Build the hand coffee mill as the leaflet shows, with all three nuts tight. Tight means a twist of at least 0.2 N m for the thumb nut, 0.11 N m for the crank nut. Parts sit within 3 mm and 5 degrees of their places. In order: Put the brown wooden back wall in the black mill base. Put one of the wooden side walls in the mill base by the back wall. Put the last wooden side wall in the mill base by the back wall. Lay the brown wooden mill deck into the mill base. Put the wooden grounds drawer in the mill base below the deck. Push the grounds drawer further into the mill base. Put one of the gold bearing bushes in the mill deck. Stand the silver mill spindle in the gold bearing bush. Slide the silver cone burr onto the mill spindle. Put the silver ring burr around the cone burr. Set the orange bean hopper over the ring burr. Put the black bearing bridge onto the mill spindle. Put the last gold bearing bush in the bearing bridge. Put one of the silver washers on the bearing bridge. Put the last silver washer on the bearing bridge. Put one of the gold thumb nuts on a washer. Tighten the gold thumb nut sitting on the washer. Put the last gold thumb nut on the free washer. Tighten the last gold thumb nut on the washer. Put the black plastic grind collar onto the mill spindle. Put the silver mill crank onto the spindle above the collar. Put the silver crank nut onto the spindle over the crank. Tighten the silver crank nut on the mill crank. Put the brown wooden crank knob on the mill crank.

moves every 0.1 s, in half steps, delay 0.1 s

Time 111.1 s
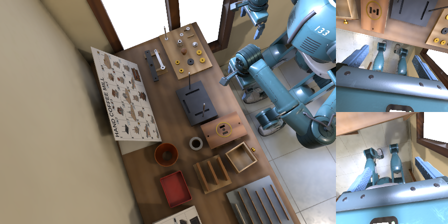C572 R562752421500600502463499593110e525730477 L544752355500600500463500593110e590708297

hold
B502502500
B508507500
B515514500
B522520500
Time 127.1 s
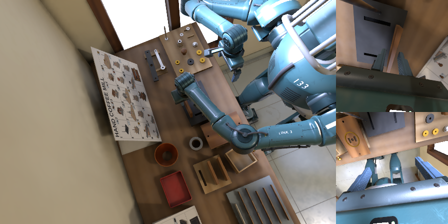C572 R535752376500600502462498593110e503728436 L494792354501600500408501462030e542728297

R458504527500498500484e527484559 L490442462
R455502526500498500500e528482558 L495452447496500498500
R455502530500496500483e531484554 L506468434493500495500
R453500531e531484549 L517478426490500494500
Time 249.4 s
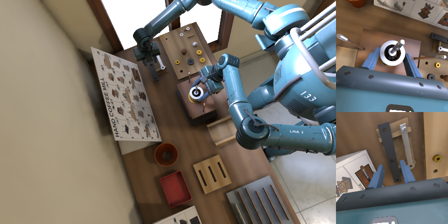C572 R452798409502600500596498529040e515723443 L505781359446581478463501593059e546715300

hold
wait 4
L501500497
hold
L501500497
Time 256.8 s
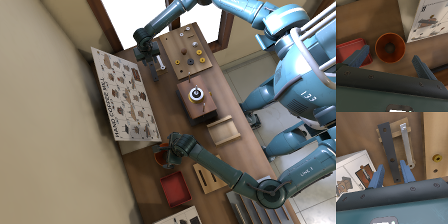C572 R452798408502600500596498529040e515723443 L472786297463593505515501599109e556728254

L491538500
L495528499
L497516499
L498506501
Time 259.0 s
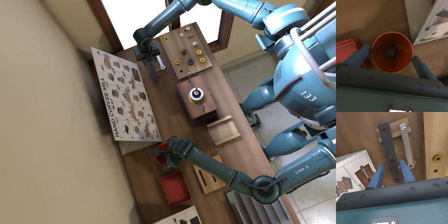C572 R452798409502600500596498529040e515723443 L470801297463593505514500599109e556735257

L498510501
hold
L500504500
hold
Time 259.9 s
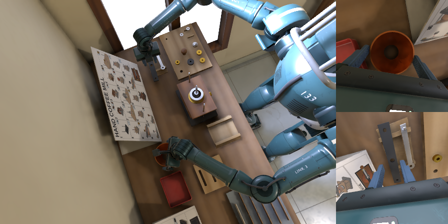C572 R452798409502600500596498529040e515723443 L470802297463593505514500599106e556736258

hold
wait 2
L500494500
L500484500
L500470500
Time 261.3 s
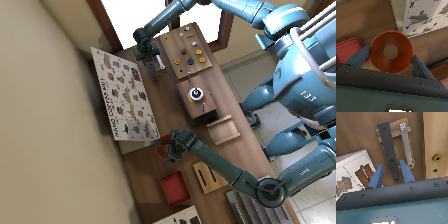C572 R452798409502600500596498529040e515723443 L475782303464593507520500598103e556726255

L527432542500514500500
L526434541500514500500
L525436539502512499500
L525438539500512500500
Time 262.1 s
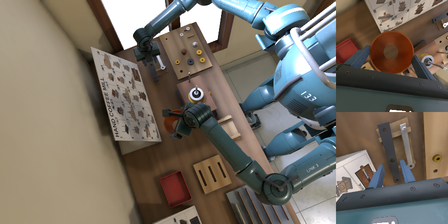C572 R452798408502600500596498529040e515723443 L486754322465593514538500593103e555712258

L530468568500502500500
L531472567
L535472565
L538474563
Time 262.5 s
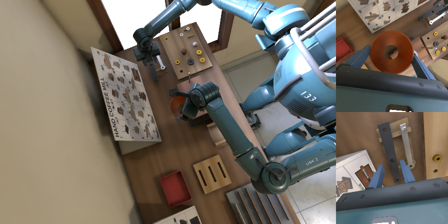C572 R452798409502600500596498529040e515723443 L492747336466593514540500592103e553706266

L540478562
L533488555
L528498549
L522502547
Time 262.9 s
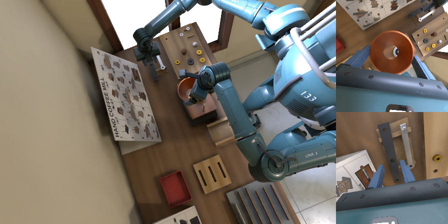C572 R452798409502600500596498529040e515723443 L500742349466593514540500592103e551702273

L521504545
L513514532
L506526515
L501534506
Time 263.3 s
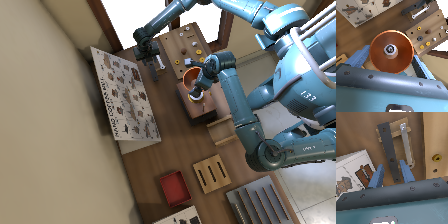C572 R452798409502600500596498529040e515723443 L505744358466593514540500592103e550702280

L499538503
L498540501
L498538501
L500538500
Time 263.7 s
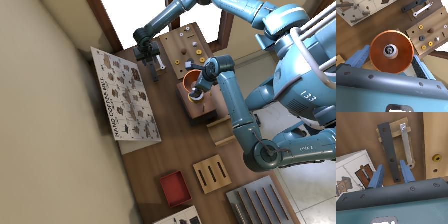C572 R452798408502600500596498529040e515723443 L505752359466593515540500592103e549706280

L503538501
L502536499
L499532498
L500524500
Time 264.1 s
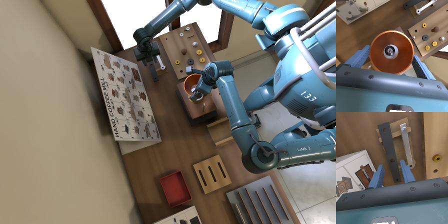C572 R452798409502600500596498529040e515723443 L505761359466593515540500592103e548710279

L500516500
hold
hold
hold
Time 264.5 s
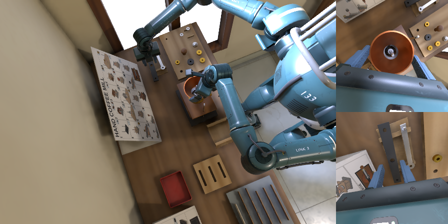C572 R452798409502600500596498529040e515723443 L505765359466593515540500592103e548712279

L500500500
hold
L500504500
L500508500
L500510500
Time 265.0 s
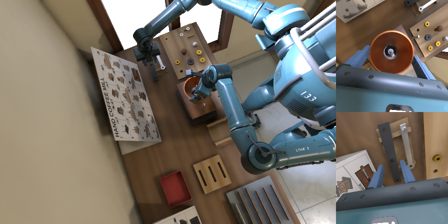C572 R452798409502600500596498529040e515723443 L504766359466593515540500592103e548712279

L499510498
L499512498
L501512497
L502510499
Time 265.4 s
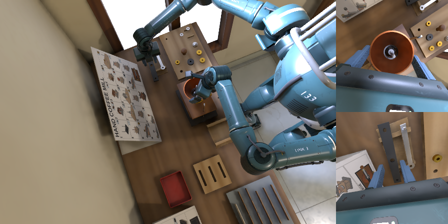C572 R452798408502600500596498529040e515723443 L504768359466593515540500592103e547713279

L500508500
L501508502
L500508500
L500506500
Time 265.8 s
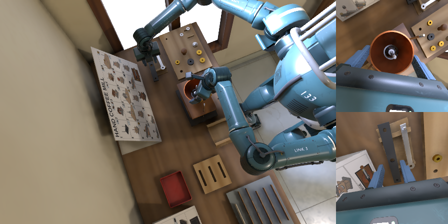C572 R452798408502600500596498529040e515723443 L504770359466593515540500592103e547714279

L499506498
L499506498
L499508498
L499508498
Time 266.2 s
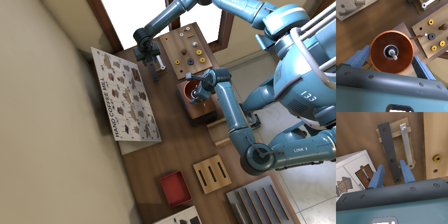C572 R452798409502600500596498529040e515723443 L504772359466593515540500592103e547715279

L499510498
L500500500
hold
hold
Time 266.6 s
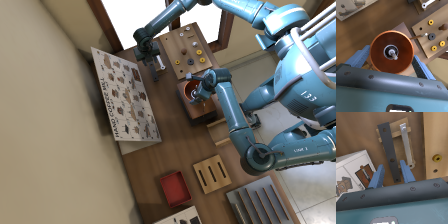C572 R452798409502600500596498529040e515723443 L504772359466593515540500592103e547715279

hold
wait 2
L499500498500500500514
hold
hold
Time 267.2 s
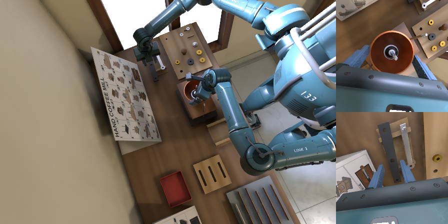C572 R452798408502600500596498529040e515723443 L504772359466593515540500592110e547715279

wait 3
L500498500
L503494501
L503488501
L500482500
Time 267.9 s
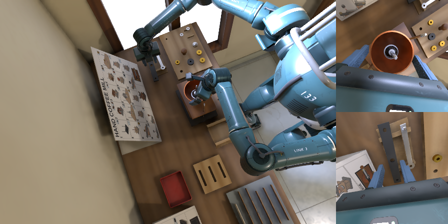C572 R452798408502600500596498529040e515723443 L505771359466593515540500592110e547715279

L502470499
L505458497
L511452496
L513448495
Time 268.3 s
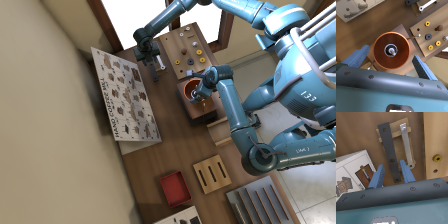C572 R452798409502600500596498529040e515723443 L505764358466593515540500592110e548712278

L519456485500502500500
L525468474501504502500
L533484458502506503500
L543496446503506505500
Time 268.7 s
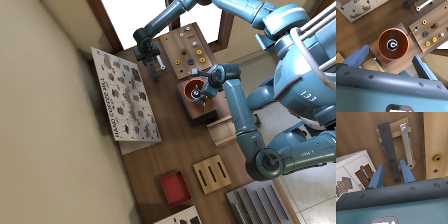C572 R452798409502600500596498529040e515723443 L510755354465592516542500591110e550707274

L551504441503508505500
L555504439503508505500
L553504440502508503500
L551504441502508503500
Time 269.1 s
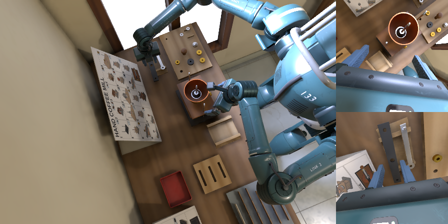C572 R452798408502600500596498529040e515723443 L521755341462590520547500588110e557707258

L551504441503508505500
L550502442503508505500
L549500444502508503500
L546500448502508503500
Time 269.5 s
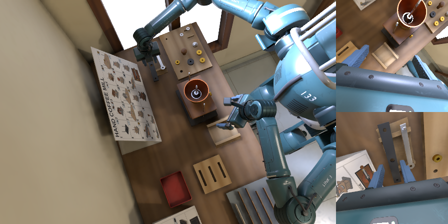C572 R452798408502600500596498529040e515723443 L532756328460588525552500585110e568710242

L535500461
L523500475501502502500
L508500491
L501500497
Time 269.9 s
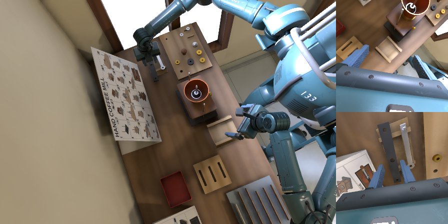C572 R452798408502600500596498529040e515723443 L539756321458587527555500584110e578712232

L500500500
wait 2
R500504500503500501500
R500508500508500502497
R501518502516500504507
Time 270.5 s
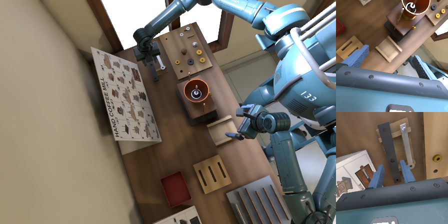C572 R452799409502600500596498529040e515723442 L539755321459587527555500584110e579712232

R500526504520500507500
R499528503518500508500
R500526500513500506500
R501522502
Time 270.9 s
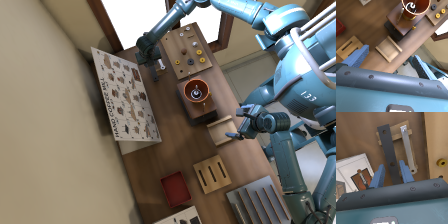C572 R452804409497599513596499529037e513723440 L539755321459587527555500584110e579712232

R500518500502500499503
R500512500
R499506498500500500496
hold
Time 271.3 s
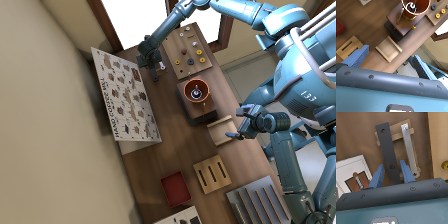C572 R452808409497599516596499528040e513725438 L539755321459587527555500584110e579712232

R500500500
hold
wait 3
R500500500500500500474
hold
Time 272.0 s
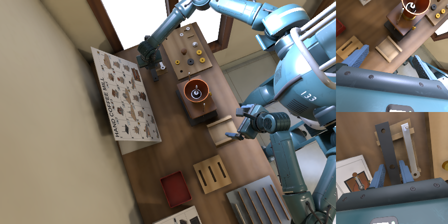C572 R452808409496599516596499528036e512725438 L539755321459587527555500584110e579712232

hold
hold
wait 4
R500494500
R500486500
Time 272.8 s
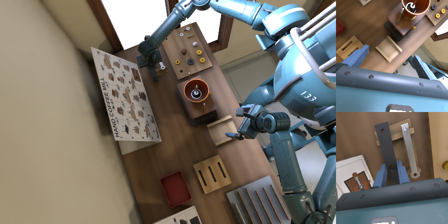C572 R452808409496599516596499528025e512725438 L539755321459587527555500584110e579712232

R501472502
R503460501
R504452500
R507448496500498500500
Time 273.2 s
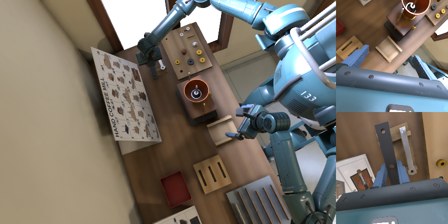C572 R452801409496599516596499529025e513723440 L539755321459587527555500584110e579712232

R518440487500496500500
R528434477502494499500
R533432474502494499500
R533430474500494500500e512470514
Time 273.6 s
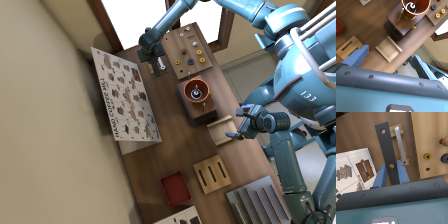C572 R457788406496599516595499532025e516718443 L539755321459587527555500584110e579712232

R534426476500494500500e511468512
R535424477499494498500
R533428477499494498500
R533432472500494500500
